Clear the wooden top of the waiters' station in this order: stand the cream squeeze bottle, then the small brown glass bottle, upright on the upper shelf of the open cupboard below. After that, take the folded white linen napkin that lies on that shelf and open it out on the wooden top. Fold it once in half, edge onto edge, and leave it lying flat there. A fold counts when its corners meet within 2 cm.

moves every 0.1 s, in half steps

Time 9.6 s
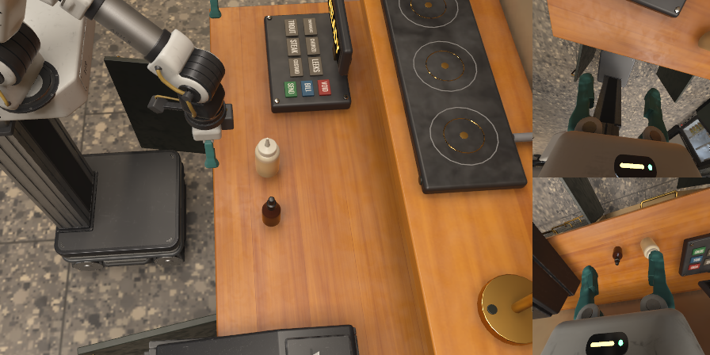C563 R476710375500600500493500600072e411620399 L473713467500600500507500400072e408622488

R498498501 L498498501
L502510485498506492500
L509528458494514479500
R497498503 L512540436491520469500
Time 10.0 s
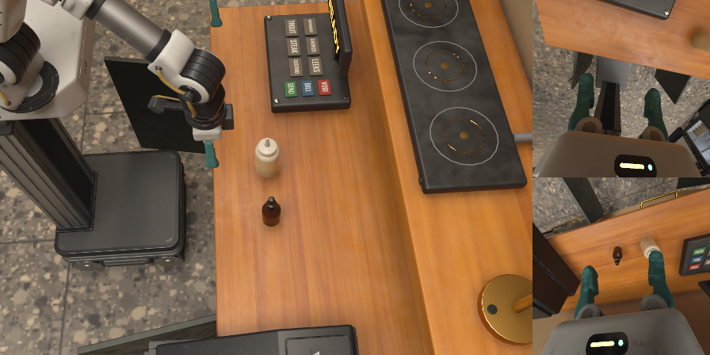C563 R476710375500600500493500600072e411620399 L474716463506600498502498400072e409622487

L515542429490522465500
L514542427490524465500
L515542429488524466500
L517540428488522466500
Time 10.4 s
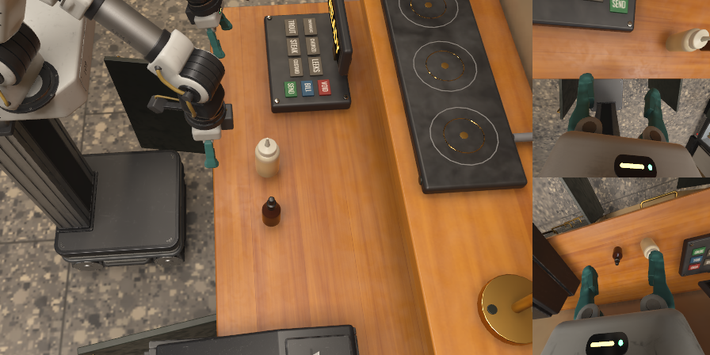C563 R476710375500600500493500600072e411620400 L478725448527596489485493401072e411624482

L515542429490522465500
L515540429490524465500
L514540427487524464500
L512540428487522464500
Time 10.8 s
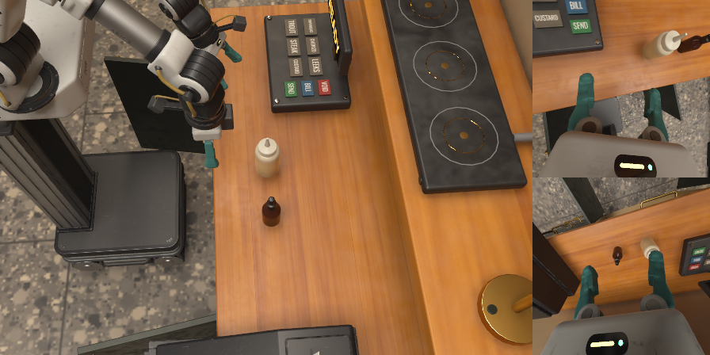C563 R476710375500600500493500600072e411620400 L482734434546586477468492406072e413630471

L513538430490522465500
L513538430490524465500
L513538430490524465500
L513540430490522465500
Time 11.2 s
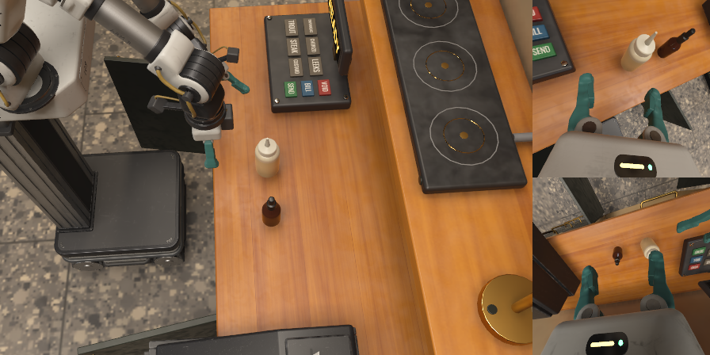C563 R476710375500600500493500600072e411620400 L485744417561569461449496414072e413641455

L513538430489522464500
L508528448490518472500
L501512477
hold
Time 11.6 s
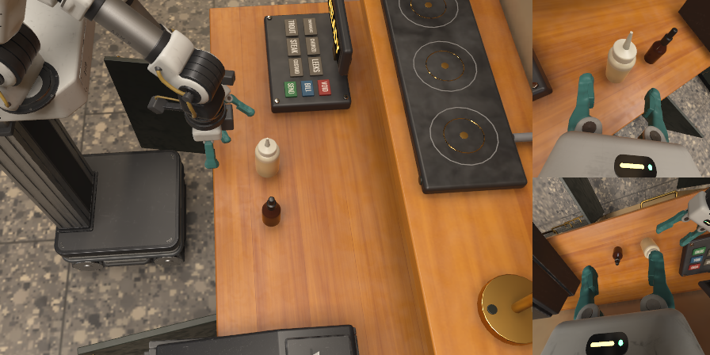C563 R476710375500600500493500600072e411620400 L487749408566557451441500419072e412653446

L499498502
hold
R498498501
R500506500502504499500
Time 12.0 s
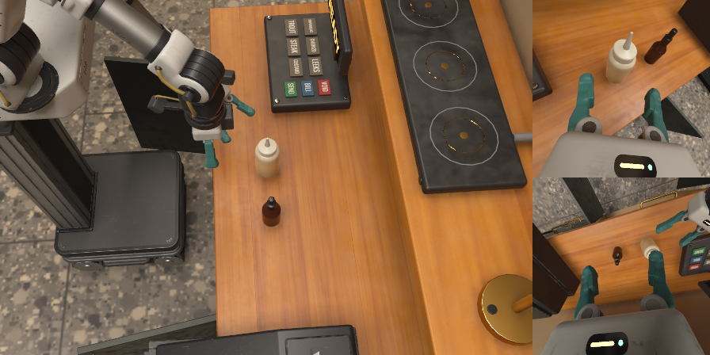C563 R476710375500600500494500600072e411620400 L487749408566557451441500419072e412653446

R501524502506510498500
R501550504510520497500e524516476
R502578506516530497500e534526461
R502600508524542495500e541536446
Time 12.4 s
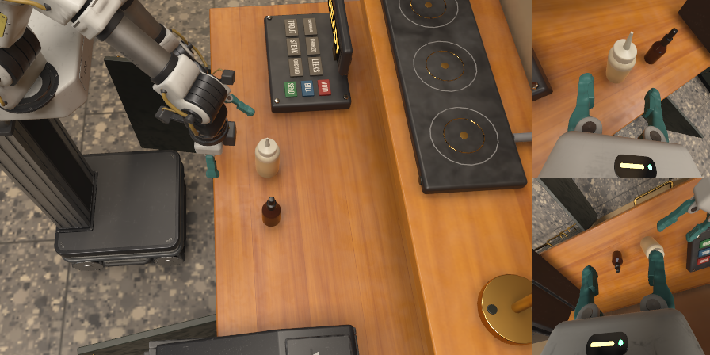C563 R477723375502600509510491599072e416623395 L487749408566557451441500419072e412653446

R501616512530556495500e540548430
R497624520536570494500e534558411
R497626526542584494500e521570394
R500616529546596493500e503582382
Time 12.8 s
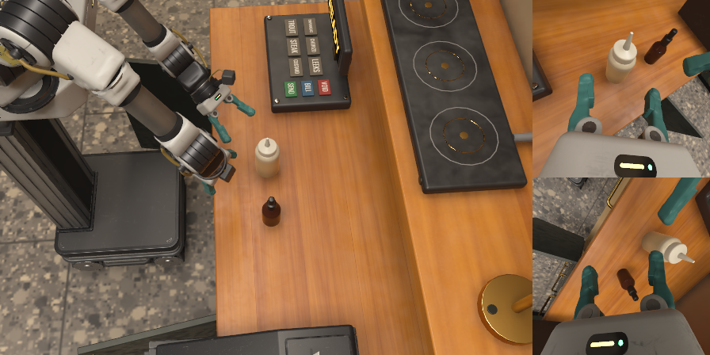C563 R478748379515594530556466576072e423635378 L487749408566557451441500419072e413653446

R504598528550606494500e479594377
R513574523553616497500e451602375
R522548512556622500500
R530522497559624502500
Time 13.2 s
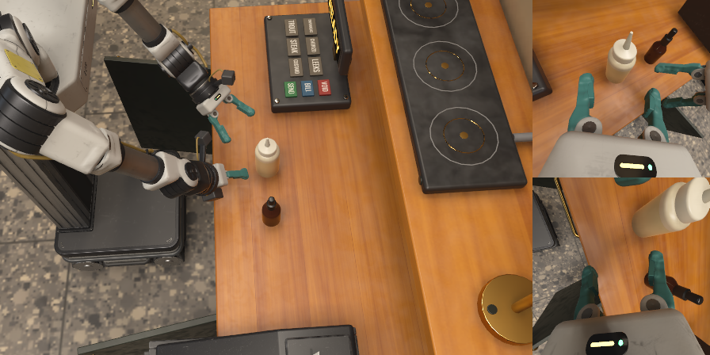C563 R481763383546580539588452496072e416654355 L487749408566557451441500419072e412653446

R531500478559620502500
R530480460559614503500
R523466443559604503500
R515460437555592503500
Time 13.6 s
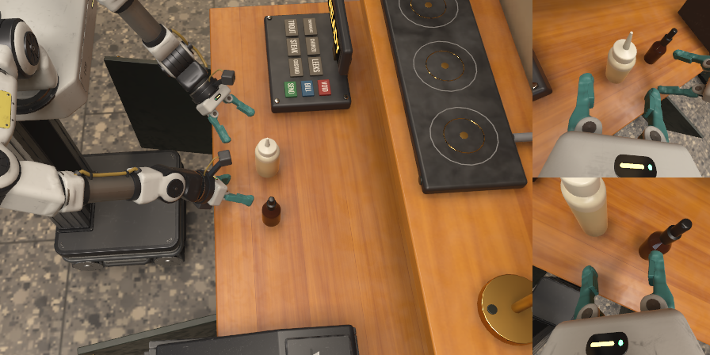C563 R487759374568569524555474421072e395674341 L487749408566557451441500419072e413653446

R507458438548578501500e405580490
R500462444540562501500e423568500
R497468455531546499500e441554505
R496478472520528498500e464538506
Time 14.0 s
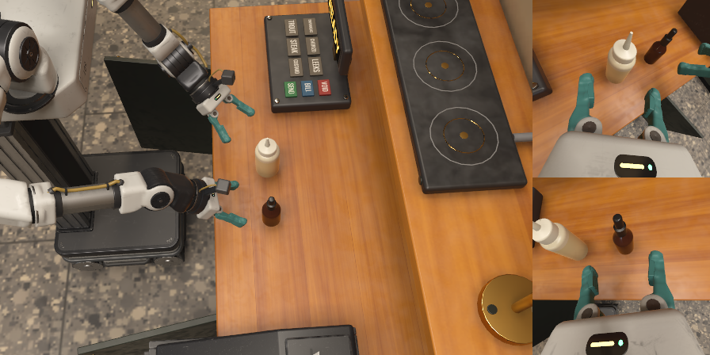C563 R488752363575565513519498402072e379687340 L487749408566557451441500419072e413653446

R498488486510514499500
R497496497
hold
hold
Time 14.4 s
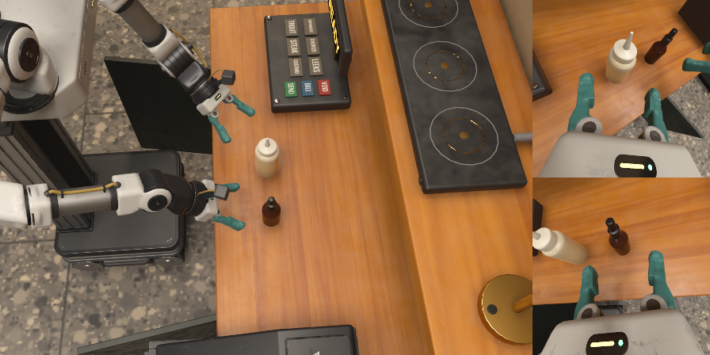C563 R487752362575565512515501401072e377690341 L487749408566557451441500419072e413653446

hold
hold
hold
R497496505
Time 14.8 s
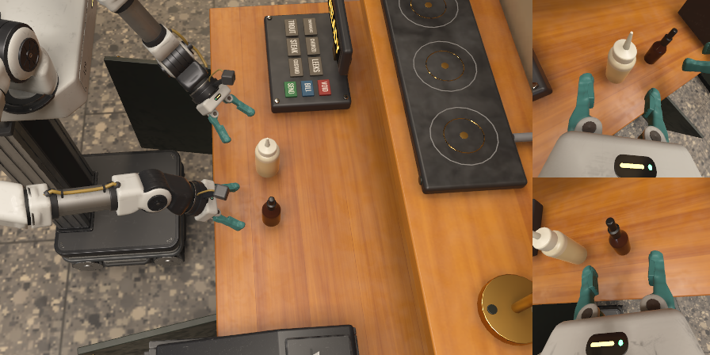C563 R487752362575564512515500401072e377690341 L487749408566557451441500419072e413653446

hold
R497496503
hold
hold
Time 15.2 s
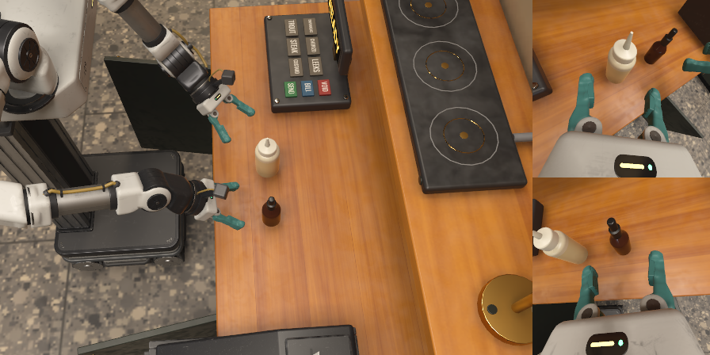C563 R487751362576564512515500401072e376690341 L487749408566557451441500419072e413653446

hold
R523518508499500498494 L521516486
R550540515 L545536468
R566554518 L557548460502500499500
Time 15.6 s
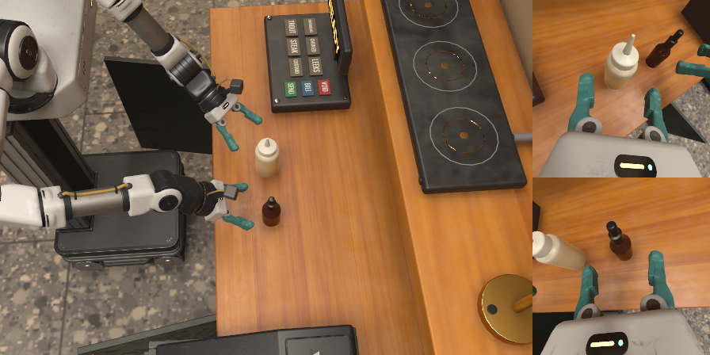C563 R494757364576564512516500401072e381694341 L493754404566557451441500419072e415658445

R563552515498500501500 L556546463
R550544515 L543536471
R539534512 L533528478
R529524508 L523520481
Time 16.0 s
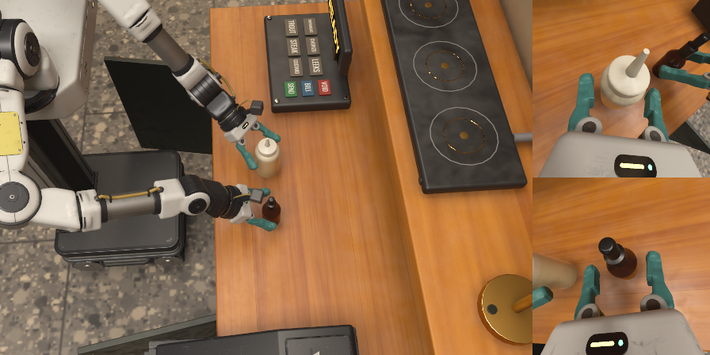C563 R504765366576564512516500401066e393702344 L502761398566558452441500419072e421671445

R523518506 L519516486
R512510505 L510508493
hold
hold
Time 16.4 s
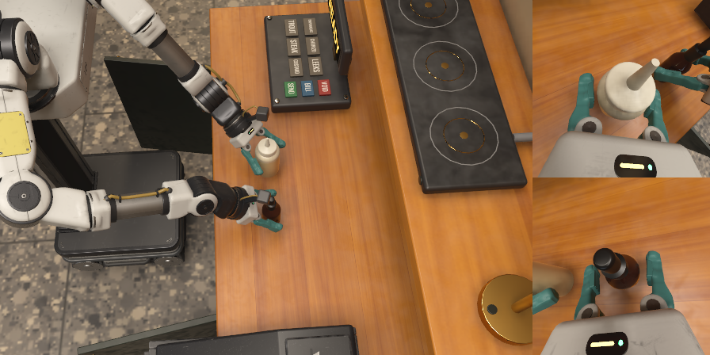C563 R507768366576564512516500401066e397704345 L505764396566558452441500419072e422676446

R496496501500502500466 L497496503500500500481
hold
R499498502
hold
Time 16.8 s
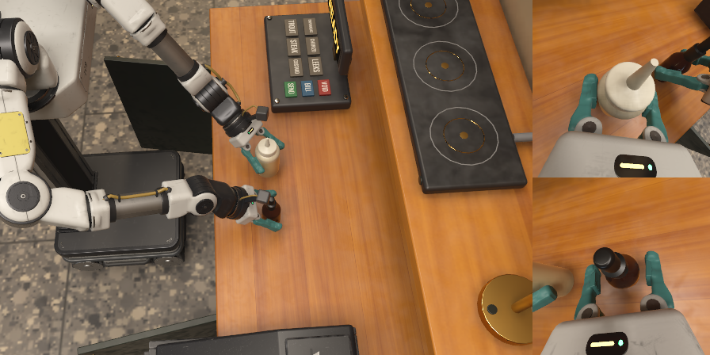C563 R507768366576564511515500401054e396705345 L505763396566558452441500419060e422676446

L498498501
hold
hold
L499498502498500499494
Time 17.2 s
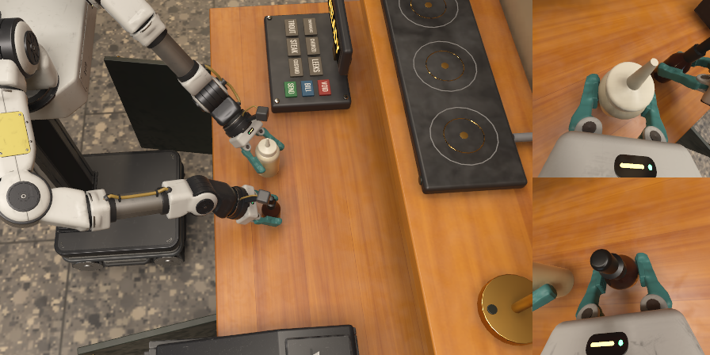C563 R507768366576564511515500401038e396705345 L505763396566558452441501419057e422676446

hold
R499498502500500500490 L499498502500500500500
hold
hold
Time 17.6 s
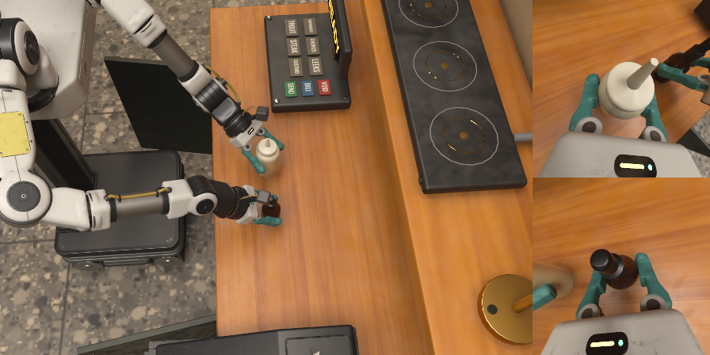C563 R507768366576564511515500401038e397704345 L505763396566557452441501419057e422676446

hold
hold
hold
hold
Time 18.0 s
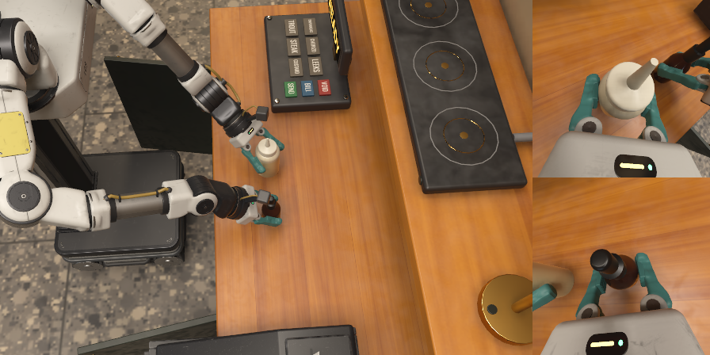C563 R507768366576564511515500401038e397704345 L505763396566557452441501419057e422676446

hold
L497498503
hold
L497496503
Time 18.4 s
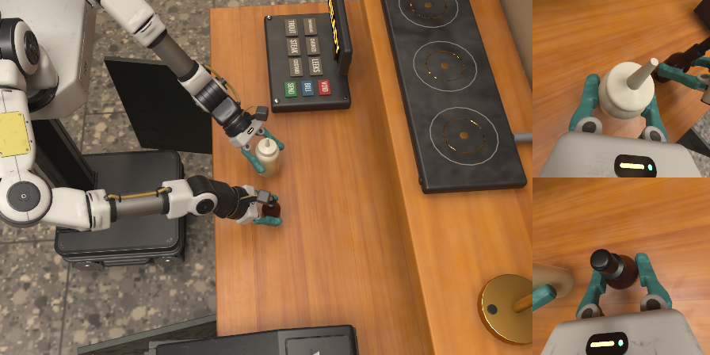C563 R507768366576564511515500401038e397704345 L504763396566557452441501419057e422676446

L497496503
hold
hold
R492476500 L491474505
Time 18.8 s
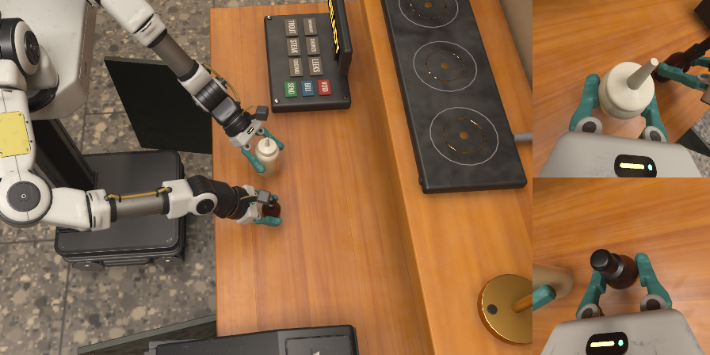C563 R507768366576564511515500401038e397704345 L504763396566558452441500419057e422676446

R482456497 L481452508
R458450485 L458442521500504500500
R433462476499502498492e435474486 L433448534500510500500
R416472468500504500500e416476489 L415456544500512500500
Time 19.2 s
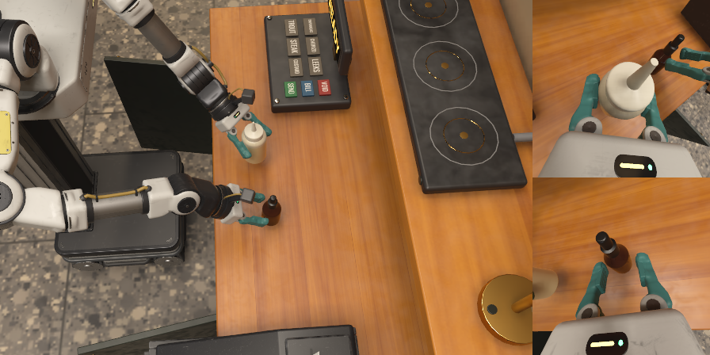C563 R497759362576564510514500401040e388699342 L495753401564558449438501422057e419662446

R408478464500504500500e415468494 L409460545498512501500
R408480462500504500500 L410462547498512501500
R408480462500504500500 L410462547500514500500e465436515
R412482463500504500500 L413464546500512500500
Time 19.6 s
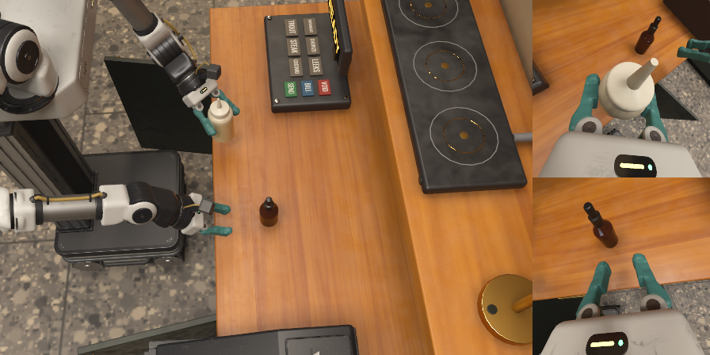C563 R479755354577564508510499401032e370691342 L476745410559558444431500428057e412647449

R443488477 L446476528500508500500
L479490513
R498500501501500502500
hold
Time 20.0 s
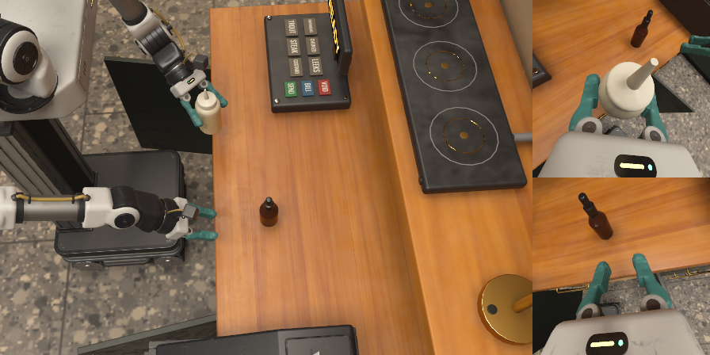C563 R474755352576564507510500400032e365686343 L472744413558558442429500429057e409643451

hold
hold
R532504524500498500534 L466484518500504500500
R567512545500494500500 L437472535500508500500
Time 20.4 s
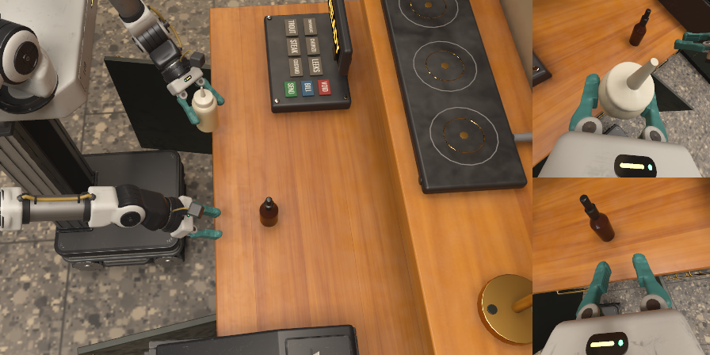C563 R478755355576564508511500401032e366687342 L468742415557558442428500430057e408641451

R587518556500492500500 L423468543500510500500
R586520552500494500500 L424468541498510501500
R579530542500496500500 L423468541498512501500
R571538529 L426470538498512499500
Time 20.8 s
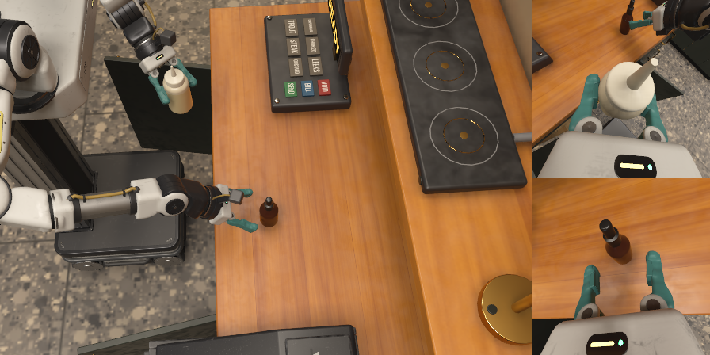C563 R496761364575565512515500401066e383697342 L453736423552558437423500436057e403632458

R556538519 L451480525
R543534512499500498500 L480492510500502500500
R533526507
R524520505
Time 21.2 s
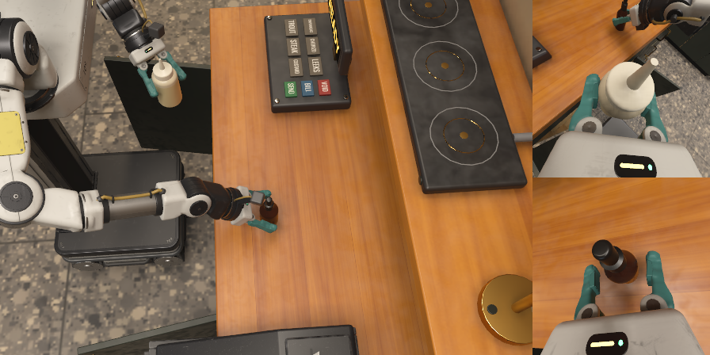C563 R505768366576564512515500401066e394703344 L449734425551557436422500437057e400629460

R514510504
R503502503
hold
R496496501500500500466
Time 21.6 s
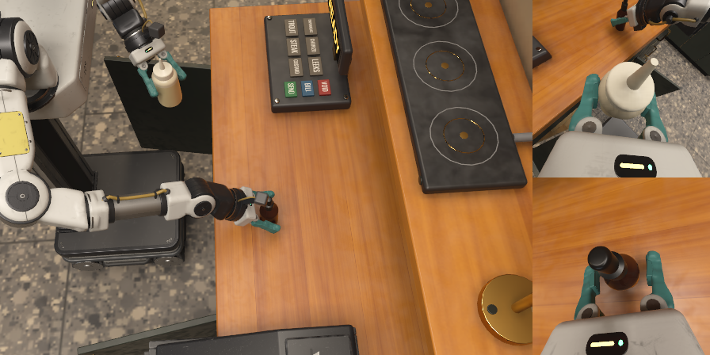C563 R506769366576564512515500401066e396705345 L449734425551557436422500437057e400629460

hold
R499498502
hold
hold
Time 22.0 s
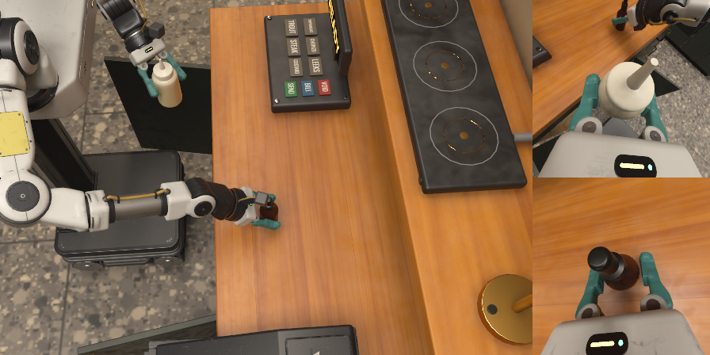C563 R506769366576564512515500401049e396704345 L449734425551557436422500437057e400629460

hold
hold
hold
hold
